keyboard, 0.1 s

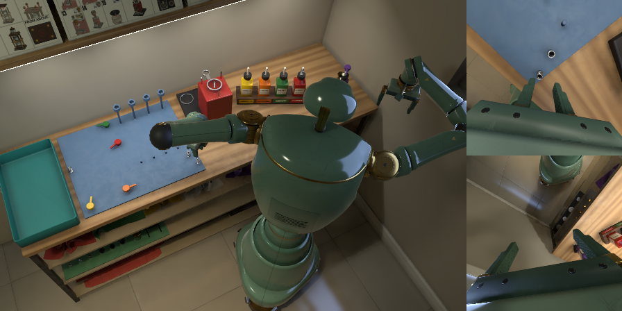R 690 1265 1090, 0 100 0, -95 0 32, 110. L -94 1562 1055, 0 100 0, 45 0 89, 36. Base. Camera 2451, 3 83 55, 100 -4 0

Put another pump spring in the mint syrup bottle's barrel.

L> f1 s2
